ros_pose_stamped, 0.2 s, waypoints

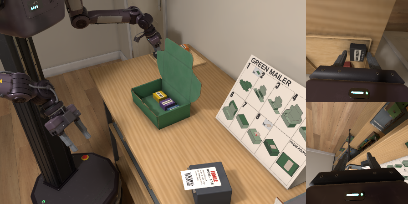R 433 -254 139, 58 0 -82, 0 100 0, 60. L 274 607 31, 20 23 -95, -76 65 0, 61. Base. Camera 1059 -793 860, -42 69 -59, 88 48 -6
right_pose: {position: {x: 0.4332, y: -0.2538, z: 0.1394}, orientation: {x: 0.000, y: 0.953, z: -0.002, w: 0.302}}
right_gripper: {position: 0.0599}
left_pose: {position: {x: 0.2744, y: 0.6074, z: 0.0312}, orientation: {x: -0.415, y: 0.897, z: 0.064, w: 0.141}}
left_gripper: {position: 0.0614}
base: {forward: 0.0000, left: 0.0000, turn_left: 0.000}

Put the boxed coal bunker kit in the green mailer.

right_pose: {position: {x: 0.4332, y: -0.2536, z: 0.1394}, orientation: {x: 0.000, y: 0.953, z: -0.002, w: 0.303}}
left_pose: {position: {x: 0.2745, y: 0.6070, z: 0.0312}, orientation: {x: -0.415, y: 0.897, z: 0.064, w: 0.141}}
left_gripper: {position: 0.0404}
base: {forward: 0.0001, left: -0.0001, turn_left: 0.000}
